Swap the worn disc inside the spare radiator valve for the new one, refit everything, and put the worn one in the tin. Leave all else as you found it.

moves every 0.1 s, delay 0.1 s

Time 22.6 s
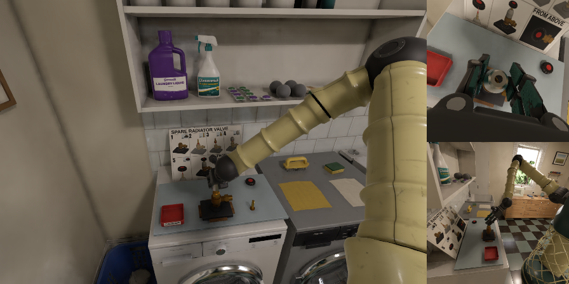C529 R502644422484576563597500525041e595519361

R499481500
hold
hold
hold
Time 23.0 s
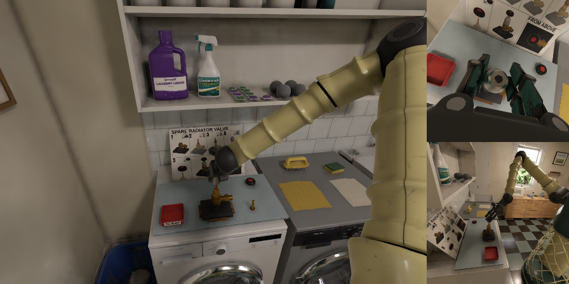C529 R502637422484576563597500524041e595511356

R507495502
R517493504500501500500
R531500508500503500500
R543512512500504500500
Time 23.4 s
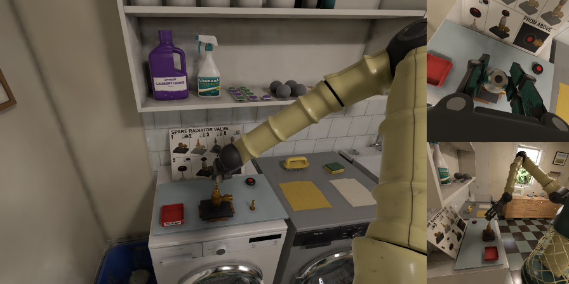C529 R508635424485576563597500523041e598511354

R548521515500504500500
R549524515500505500500e530521495
R548525514500506499500
R546526513501506499500
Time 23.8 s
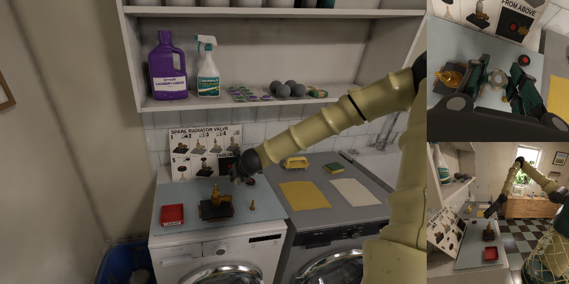C529 R529645430489576564599501517041e612520350

R546529512501506500500
R546531512500506500500
R545532513500506499500
R542533512500506499500
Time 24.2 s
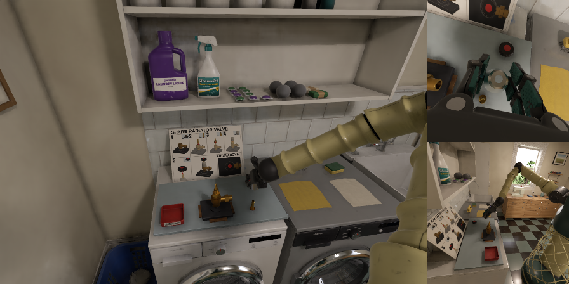C529 R549659436494576565600500508041e624532348

R536534510500505500500
R530534507500503500500e513530501
R518529504501502499500
R506522501
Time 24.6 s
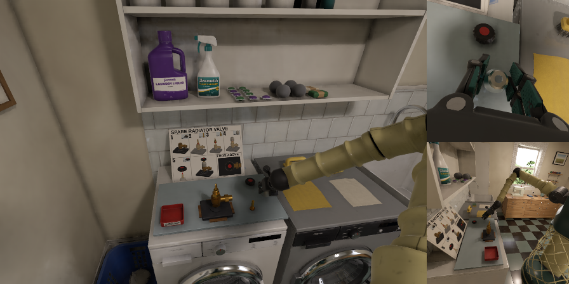C529 R565674440499576565600500502041e631545348

R500516499
R499510498
R498503499
hold
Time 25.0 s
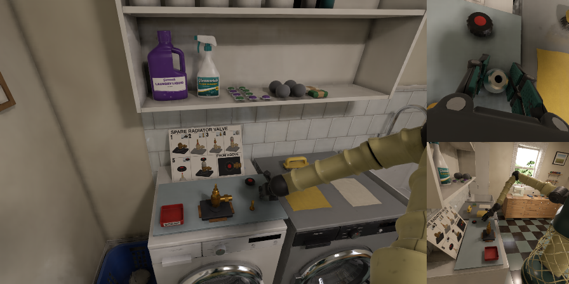C529 R565680441500576565600500501041e633553348

hold
R500504499499500500535
hold
hold
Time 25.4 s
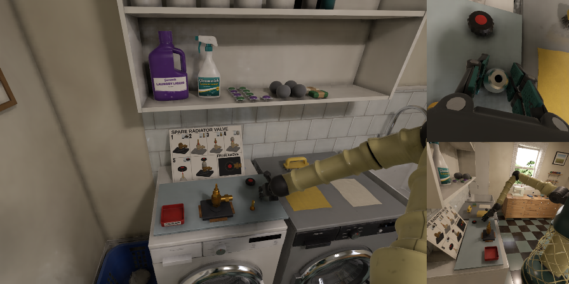C529 R566681441500576565600500501051e634553349

hold
R498498500501500500500
hold
R499492499
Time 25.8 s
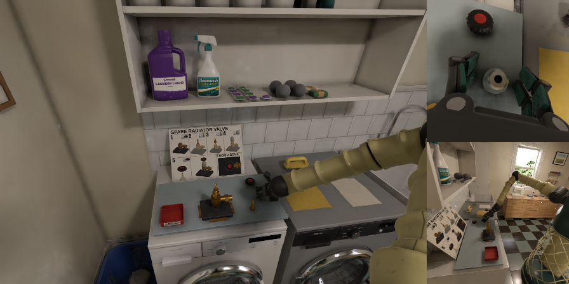C529 R565681441499576565600500501076e633554349

R499480499
R499470499499501500503
R497465498499502500503
R489465496497504500496
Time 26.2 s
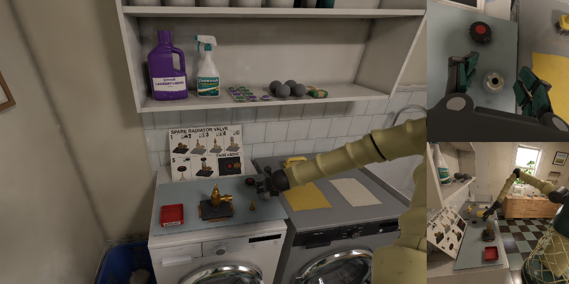C529 R565672440500576565600500500079e631546347

R477466493493509500500e462451509
R467468490490513500492
R460471487488516501500
R458473485486519502497
